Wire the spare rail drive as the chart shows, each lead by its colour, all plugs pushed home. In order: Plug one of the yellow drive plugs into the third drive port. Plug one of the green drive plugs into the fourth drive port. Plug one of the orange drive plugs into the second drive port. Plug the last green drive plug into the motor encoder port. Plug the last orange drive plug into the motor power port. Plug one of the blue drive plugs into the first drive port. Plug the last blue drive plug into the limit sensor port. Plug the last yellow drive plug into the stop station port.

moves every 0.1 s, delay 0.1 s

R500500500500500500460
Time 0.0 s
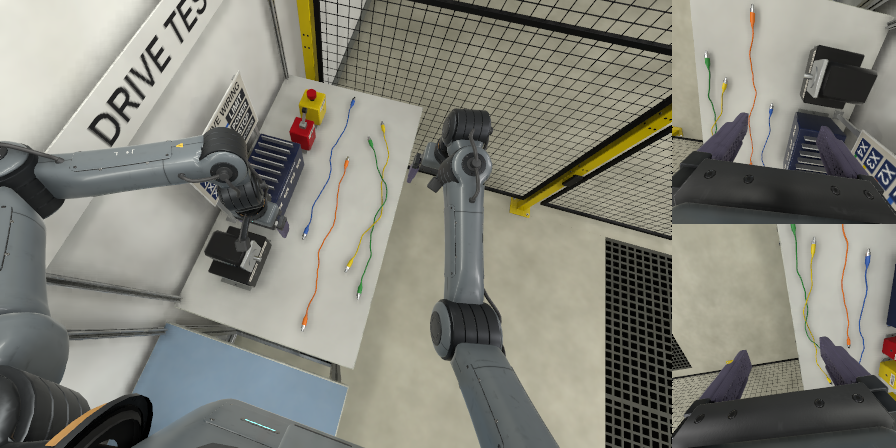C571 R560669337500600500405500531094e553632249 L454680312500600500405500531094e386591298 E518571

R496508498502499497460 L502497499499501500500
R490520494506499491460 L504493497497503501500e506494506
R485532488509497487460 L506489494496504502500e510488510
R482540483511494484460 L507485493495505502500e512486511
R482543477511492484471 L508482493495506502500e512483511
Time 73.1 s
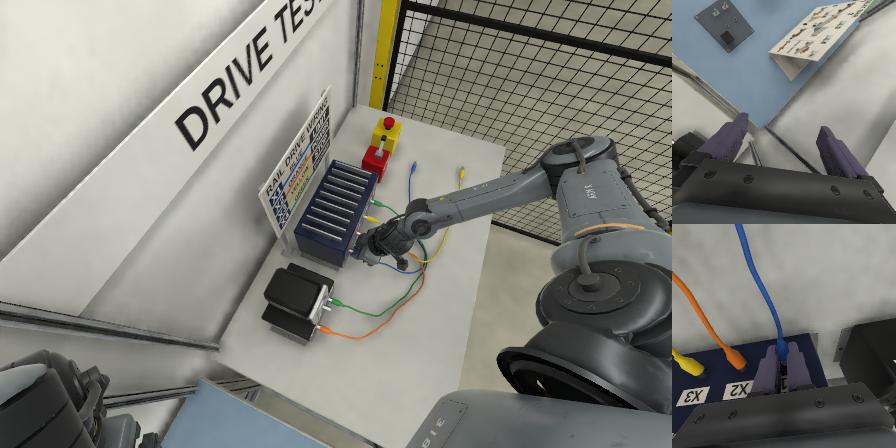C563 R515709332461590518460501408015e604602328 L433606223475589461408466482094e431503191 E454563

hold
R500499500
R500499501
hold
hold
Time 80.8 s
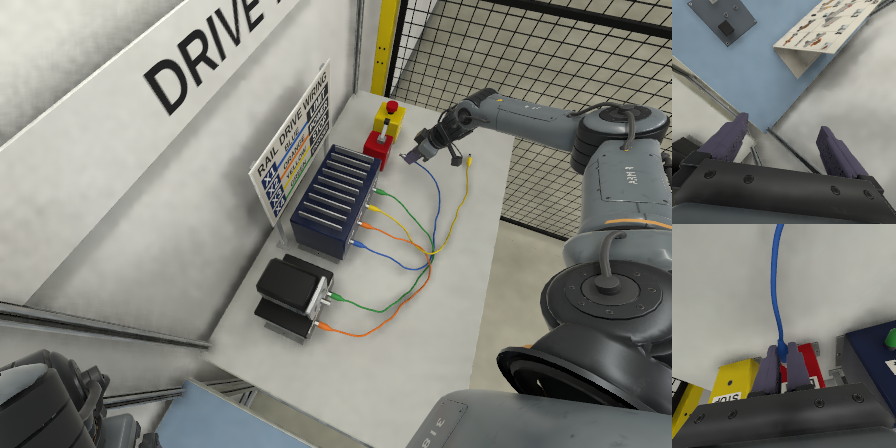C563 R559690407463590521450500413014e607589331 L433606223475589461408466482094e431503191 E454563

R490503504500495499500
R496501501
R499500501500500500500
hold
hold
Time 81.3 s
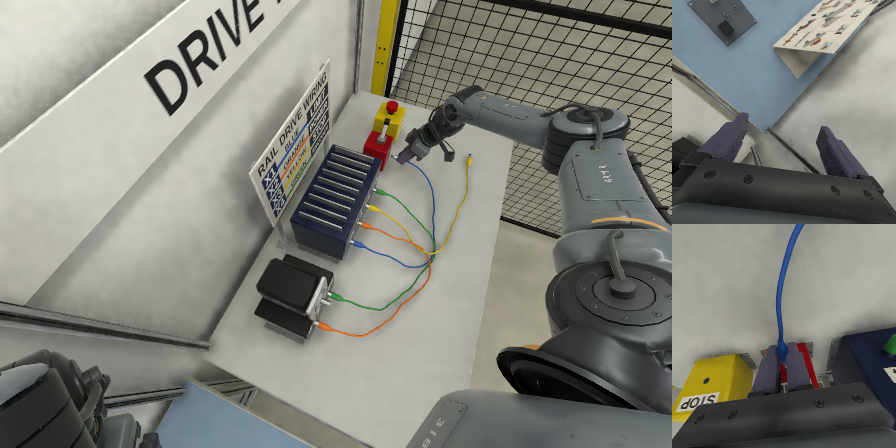C563 R555692409461591517460500408014e600592334 L433606223475589461408466482094e431503191 E454563

hold
hold
R498499501
R496499502
R494499502
R494500502
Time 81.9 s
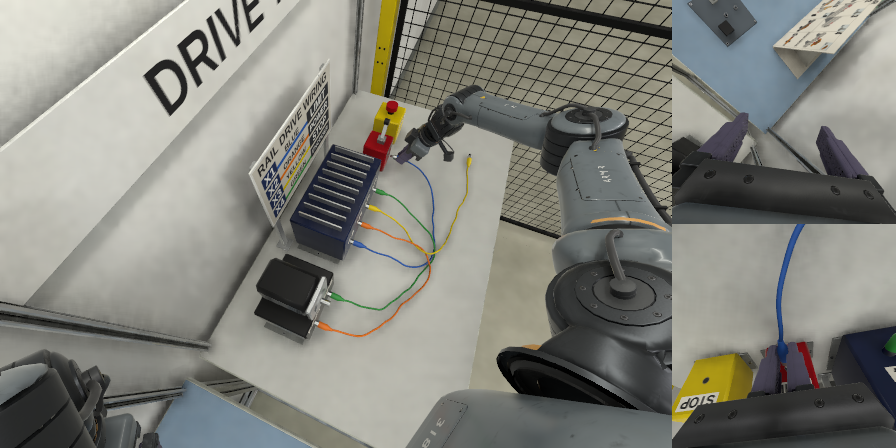C563 R554692409461591517460500408014e599592334 L433606223475589461408466482094e431503191 E454563

R495500503
R495499503
R494499502
R493499502
R492499503
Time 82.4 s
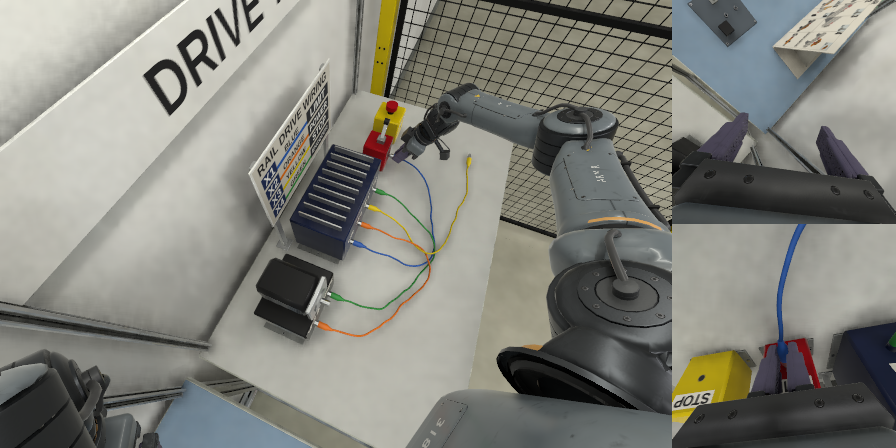C563 R551692411462591517460500408014e597593335 L434606223475589461408466482094e431503191 E454563

R492499503
R491499504
R489499505
R487499505
R486499505
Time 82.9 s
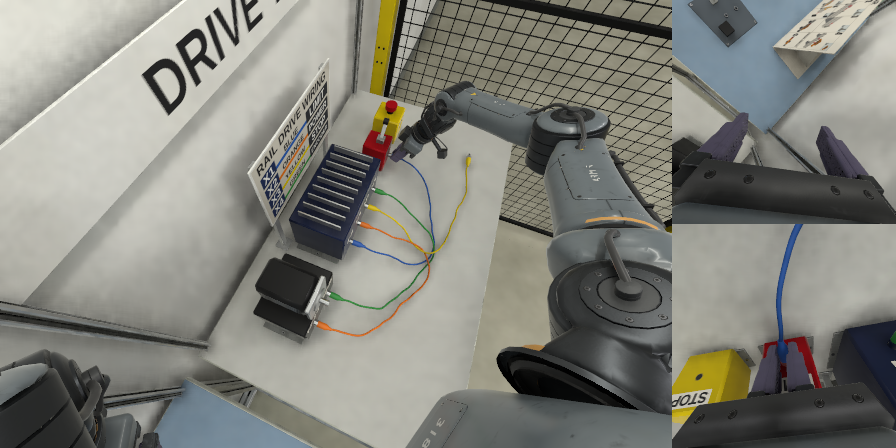C563 R550692411462591516460500408014e594593336 L434606223476589461407466482094e430503191 E454563

R486499505
R484499507
R497499502500500500500
R496499501501500502500
hold
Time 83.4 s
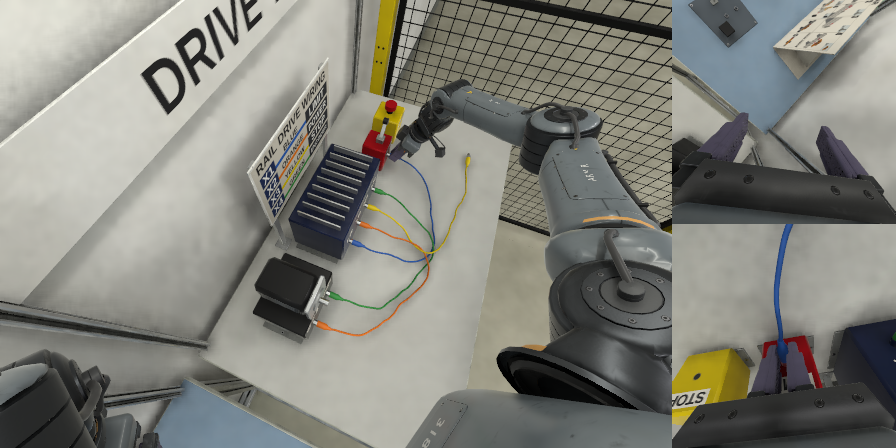C563 R549692412464592515460500408014e592594336 L434606223475589461408466482094e431503191 E454563

hold
hold
hold
R495499501501500502500
R498499500
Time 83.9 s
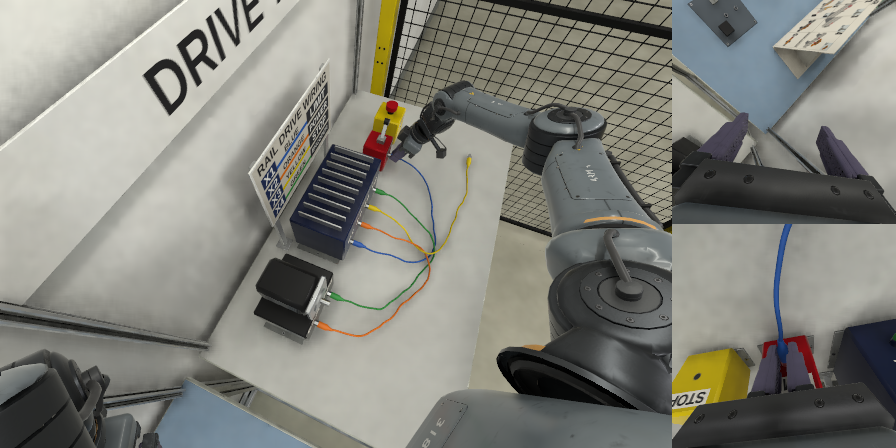C563 R549692411463592516460500408014e593594336 L434606223475589461408466482094e431503191 E454563

R501499499501499502500
hold
hold
R500499499500500501518
hold
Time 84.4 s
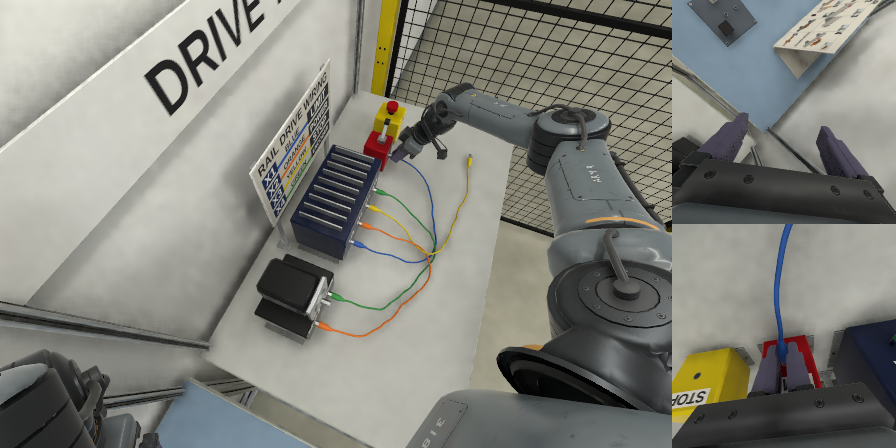C563 R550692411462591517460500408014e595594335 L433606223475589461408466482094e431503191 E454563

R499499500
hold
R499499500
R499499500
R502495499
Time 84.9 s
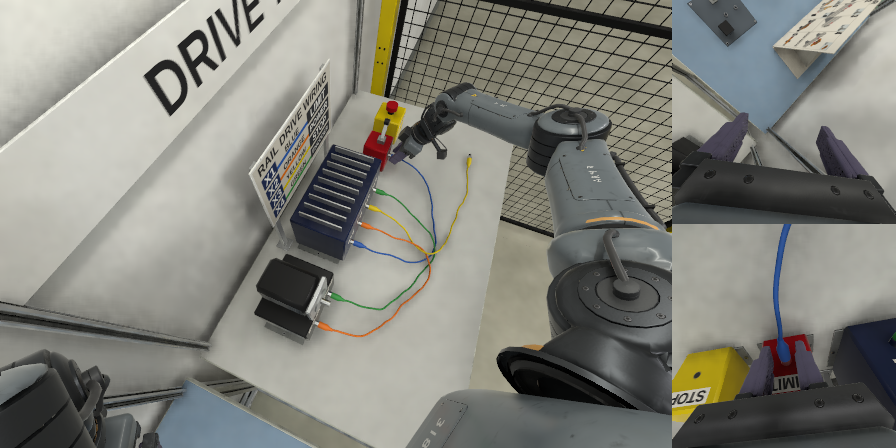C563 R549692411461591517460500408032e595594335 L433606223475589461408466482094e431503191 E454563

R508491497
R517486496500503500500
R523483495500508500500
R529488497500516500500
R533495500500522500500
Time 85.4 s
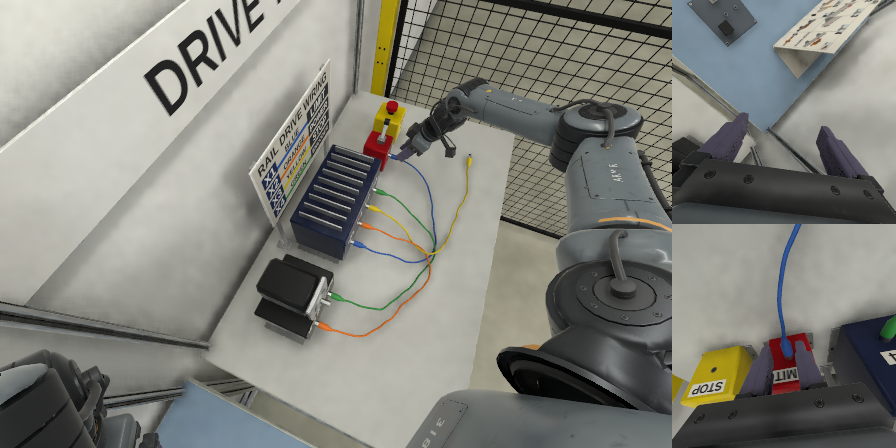C563 R556686410462591519455500411032e604588332 L433606223475589461408466482094e431503191 E454563

R537499502500526500500
R541501504500529501500
R544502505500530501500
R546502505500530500500
R546501506500530500500
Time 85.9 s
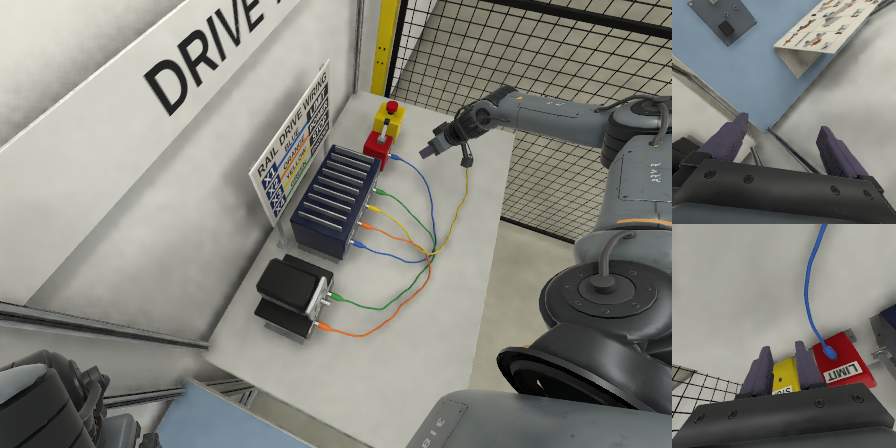C563 R577685411476590535417500444032e615581327 L434606223475589461408466482094e431503191 E454563

R547502506500530500500
R547502506500530500500
R546502504500530500500
R544502504500528500500
R541502503499526500500
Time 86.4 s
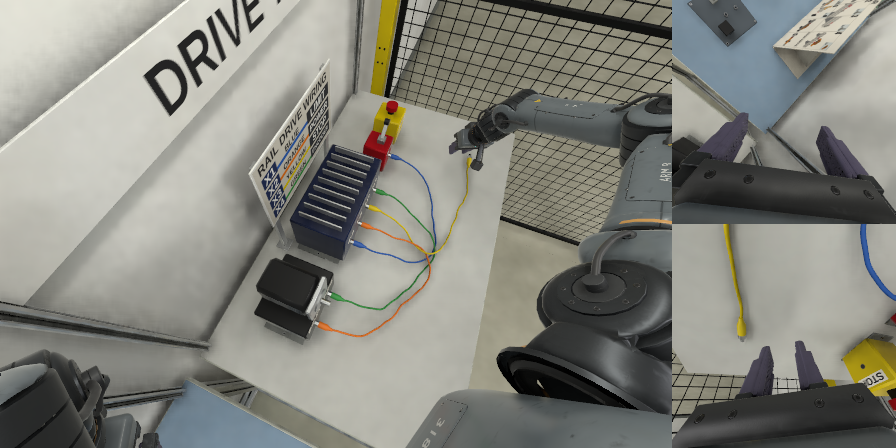C563 R603686414499590543400499500032e617578325 L433606223475589461408466482094e431503191 E454563

R530502502500520500500
R519501501500513500500
R509501500500506500500
hold
hold
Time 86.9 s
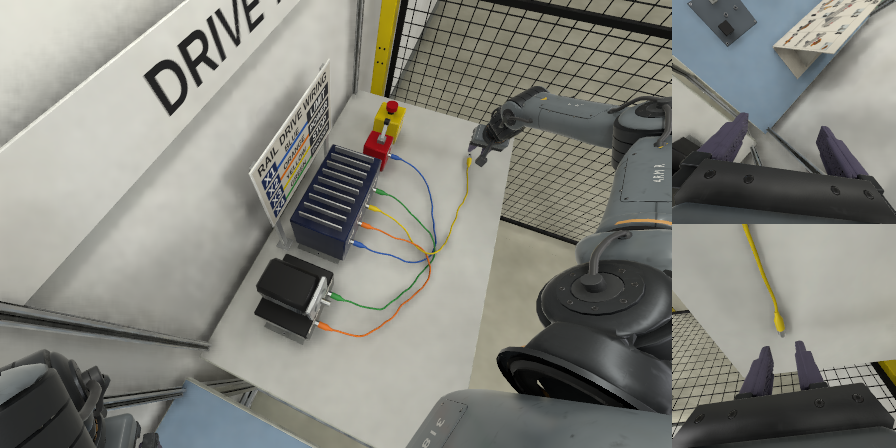C563 R618687415512591541405499532032e616581325 L433606223475589461408466482094e431503191 E454563

R501508501
R502516503499500499500
R502524503499499499500
R501528503500499499500
R502525502
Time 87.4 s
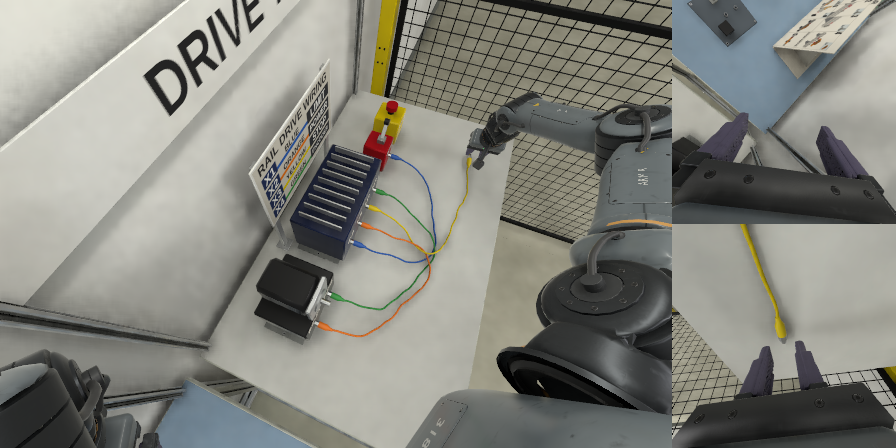C563 R618693416513591540405500531032e613586327 L433606223475589461408466482094e431503191 E454563

R501519501
R501512501
R501508500500500500468
R501505500
R500503500
